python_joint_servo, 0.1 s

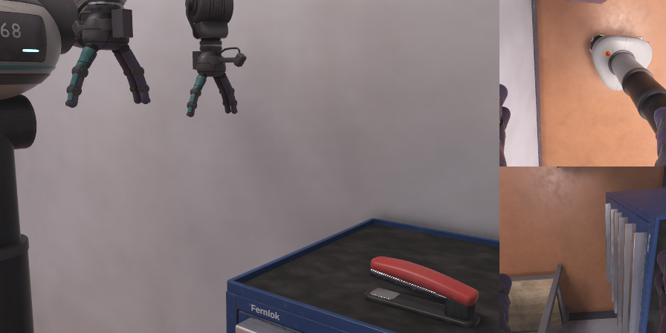R joints 134 -4 46 89 -34 -58 -33, 326 10 282, 0 0 -100, 0 100 0, 83, tips 0 -50 96, 8 49 97, -8 49 97. L joints 170 35 -15 133 128 38 -68, 227 290 249, 0 0 -100, 0 -100 0, 83, tips 0 50 96, 8 -49 97, -8 -49 97. Torso joints 577. Camera 872 -382 307, -63 76 -17, 77 64 0
right.servo_j([2.337, -0.069, 0.795, 1.547, -0.601, -1.020, -0.578])
right.gripper.move(0.083)
right.move_thumb(0.000, -0.050, 0.096)
right.move_index(0.008, 0.049, 0.097)
right.move_middle(-0.008, 0.049, 0.097)
left.servo_j([2.959, 0.602, -0.260, 2.317, 2.227, 0.668, -1.193])
left.gripper.move(0.083)
left.move_thumb(0.000, 0.050, 0.096)
left.move_index(0.008, -0.049, 0.097)
left.move_middle(-0.008, -0.049, 0.097)
torso.move(0.577)

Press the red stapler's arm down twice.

right.servo_j([2.341, -0.069, 0.798, 1.541, -0.597, -1.029, -0.582])
left.servo_j([2.969, 0.602, -0.259, 2.314, 2.236, 0.679, -1.201])
torso.move(0.565)
